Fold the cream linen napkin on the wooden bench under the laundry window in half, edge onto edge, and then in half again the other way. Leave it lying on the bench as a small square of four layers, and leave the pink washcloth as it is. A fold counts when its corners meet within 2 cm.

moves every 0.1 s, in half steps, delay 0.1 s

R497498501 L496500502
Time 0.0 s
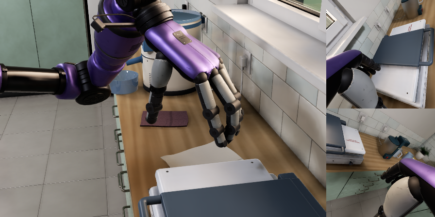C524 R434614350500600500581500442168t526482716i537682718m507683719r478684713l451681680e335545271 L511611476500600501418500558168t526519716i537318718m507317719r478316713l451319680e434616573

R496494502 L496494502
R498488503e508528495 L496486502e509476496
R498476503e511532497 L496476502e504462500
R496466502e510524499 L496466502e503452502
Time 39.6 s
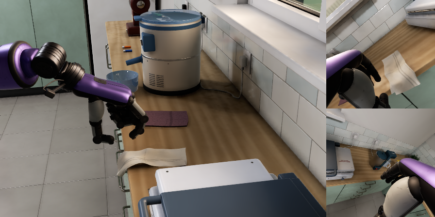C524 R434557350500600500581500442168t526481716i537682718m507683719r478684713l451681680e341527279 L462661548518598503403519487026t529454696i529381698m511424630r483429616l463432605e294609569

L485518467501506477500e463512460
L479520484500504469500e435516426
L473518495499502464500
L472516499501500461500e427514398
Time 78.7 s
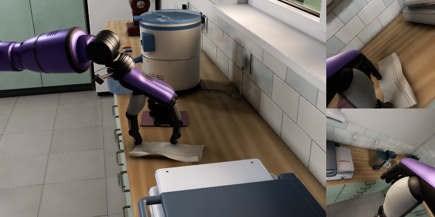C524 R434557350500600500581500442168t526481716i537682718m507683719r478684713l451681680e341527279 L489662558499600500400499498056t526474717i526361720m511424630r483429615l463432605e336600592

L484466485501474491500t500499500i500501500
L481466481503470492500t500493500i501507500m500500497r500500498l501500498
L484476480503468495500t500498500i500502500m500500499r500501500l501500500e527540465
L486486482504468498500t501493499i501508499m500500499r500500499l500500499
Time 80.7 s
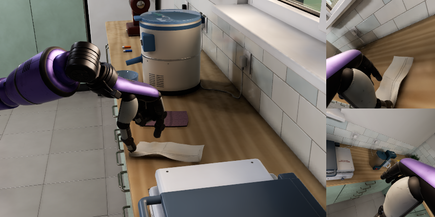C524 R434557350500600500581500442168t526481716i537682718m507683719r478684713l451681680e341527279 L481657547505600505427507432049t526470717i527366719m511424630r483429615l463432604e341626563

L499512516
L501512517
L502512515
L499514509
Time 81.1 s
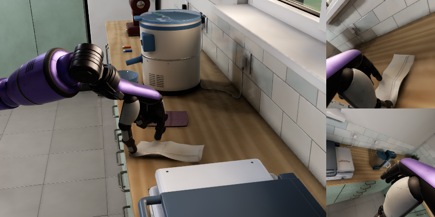C524 R434557350500600500581500442168t526481716i537682718m507683719r478684713l451681680e341527279 L481660551504600504427506432049t526470717i527366719m511424630r483429615l463432604e340626564

L498512503
L497506501
hold
hold
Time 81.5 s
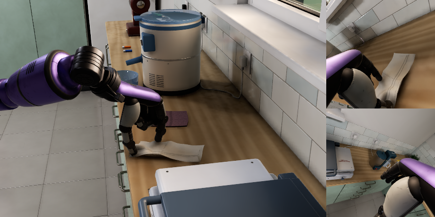C524 R434557350500600500581500442168t526481716i537682718m507683719r478684713l451681680e341527279 L481661551505600504427506432049t526470717i527366719m511424630r483429615l463432604e339626563

L501506503496500502500
L500510504494500506500
L500510504e537500502
Le528500501
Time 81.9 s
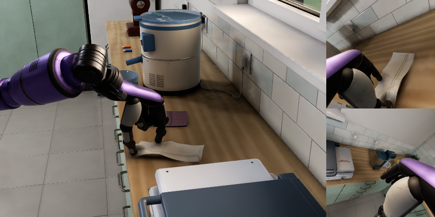C524 R434557350500600500581500442168t526481716i537682718m507683719r478684713l451681680e341527279 L481662551501600501427502432049t526470717i527366719m511424630r483429615l463432604e341626564

Lt501500501
L496506502501500498500t501500501
hold
hold
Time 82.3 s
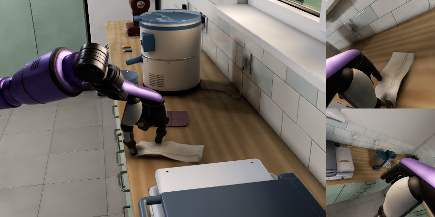C524 R434557350500600500581500442168t526481716i537682718m507683719r478684713l451681680e341527279 L481662551501600501427501432049t526470718i527366719m511424630r483429615l463432604e341625564

L497508501500500500500
L499508502499500502500
hold
Lt502501500
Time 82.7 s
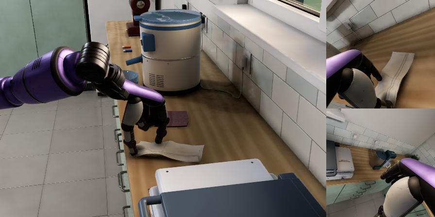C524 R434557350500600500581500442168t526481716i537682718m507683719r478684713l451681680e341527279 L482662551500600500427500432049t526470718i526367719m511424630r483429615l463432604e342625564

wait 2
L500508504t502502500i500498501
L503508507t502509500i500491501
L505508508t502509500i500489501
L503508507t501508499i500489500
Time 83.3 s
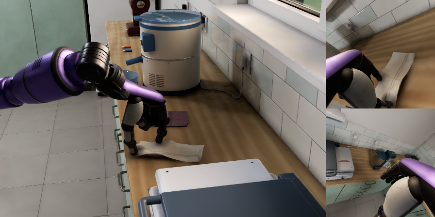C524 R434557350500600500581500442168t526481716i537682718m507683719r478684713l451681680e341527279 L482662551501600500427501432055t527475718i526364720m511424630r483429615l463432604e342625565

Lt500505500i500492500
hold
L496506502t499502500
Lt499496500i500503500m500500499l500500499
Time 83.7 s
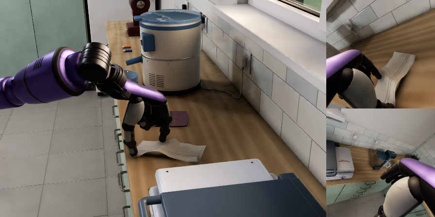C524 R434557350500600500581500442168t526481716i537682718m507683719r478684713l451681680e341527279 L483662552501600500427501432063t528479718i526356720m511424630r483429615l463432604e343625565

Lt499489499i500510499m500500496r500500496l500499497
L496496502t500482499i501517499m500501494r500500495l501499495
L496486502t500482498i501518498m500501494r500500495
L499472502t500487499i501513499m500500494r500500495l501499496
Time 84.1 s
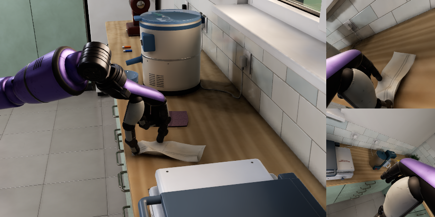C524 R434557350500600500581500442168t526481716i537682718m507683719r478684713l451681680e341527279 L483661552501600500427501432037t527462716i527373718m511424624r483429611l463431600e343625565

L499462502t500495500i500504500m500500494r500499495l501499496
L499472502t500501500i499499501m500500495r500499495l501499496
Lt500504500i499496501m500500495r499499495l500499496
Lt499517502i499485501m500499511r499501509l500502509
